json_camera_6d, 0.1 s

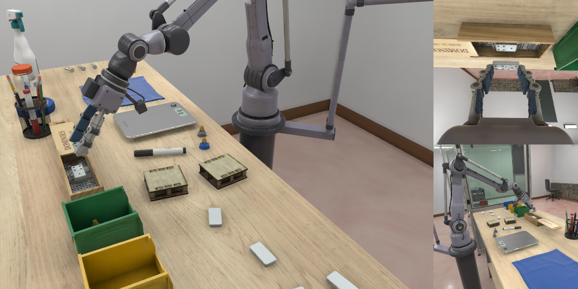R -303 -6 831, -53 83 15, 48 45 -76, 50. Camera 529, 0 -86 -51
{"arm": {"position": [-0.303, -0.006, 0.831], "rotation": [0.698, 0.328, 0.636, 0.479, 0.446, -0.756], "gripper": 0.050}}

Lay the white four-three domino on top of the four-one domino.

{"arm": {"position": [-0.305, -0.001, 0.833], "rotation": [0.698, 0.327, 0.637, 0.480, 0.446, -0.756], "gripper": 0.040}}
